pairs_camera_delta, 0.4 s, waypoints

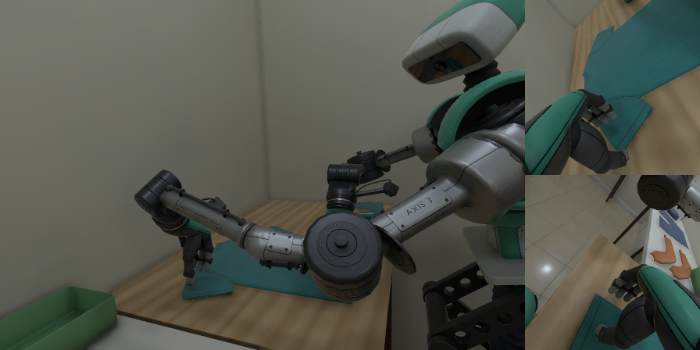R 168 209 669, 6 99 15, -41 16 -90, 51, tips 15 14 124, 21 80 125, 4 80 125, -12 81 122, -28 82 109. L -138 206 691, 1 99 16, -25 16 -96, 49, tips 15 -15 124, 21 -79 125, 4 -79 125, -12 -80 122, -28 -82 109. Base. Camera 1160, -6 -99 -15

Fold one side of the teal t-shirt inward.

R: position x=+0 y=+8 z=+1 rotation rx=+0.0 ry=+0.0 rz=+0.1 grip=-7 thumb thumb_x=+0 thumb_y=+6 thumb_z=-1 index index_x=+0 index_y=-4 index_z=+0 middle middle_x=+0 middle_y=-3 middle_z=+0 ring ring_x=+0 ring_y=-3 ring_z=+0 little little_x=+0 little_y=-2 little_z=+0 | L: position x=-7 y=+20 z=+25 rotation rx=+0.8 ry=+5.9 rz=+1.1 grip=-5 thumb thumb_x=+0 thumb_y=-2 thumb_z=+0 index index_x=+0 index_y=+2 index_z=+0 middle middle_x=+0 middle_y=+1 middle_z=+0 ring ring_x=+0 ring_y=+2 ring_z=+0 little little_x=+0 little_y=+2 little_z=+0 | base forward=+0 left=+0 turn_left=+0.0
